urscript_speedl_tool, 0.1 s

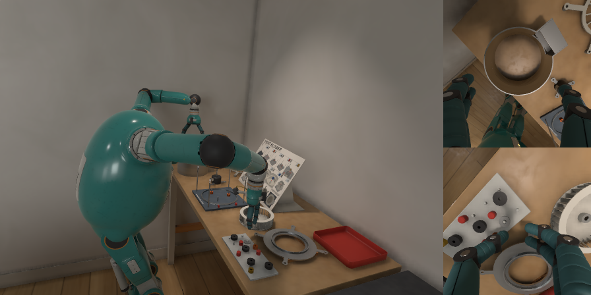R 154 536 940, 1 100 2, 29 -2 96, 24, tips 0 -22 146, 12 20 146, -12 20 147. L -148 391 1667, 1 100 0, 95 -1 -32, 126, tips 0 75 145, 12 -74 147, -12 -74 147. Base. Camera 615, 2 25 97, 100 -8 0

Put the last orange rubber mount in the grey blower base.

speedl(in_tool([-0.092, -0.144, 0.046, -0.02, 0.00, 0.41]), a=5) # right
rq_move(207) # right
set_thumb([0.000, 0.000, 0.000]) # right
set_index([0.000, 0.000, 0.000]) # right
set_middle([0.000, 0.000, 0.000]) # right
speedl(in_tool([0.000, 0.000, 0.000, 0.00, 0.00, 0.00]), a=5) # left
rq_move(0) # left
set_thumb([0.000, 0.000, 0.000]) # left
set_index([0.000, 0.000, 0.000]) # left
set_middle([0.000, 0.000, 0.000]) # left
set_base([0.000, 0.000, 0.00])
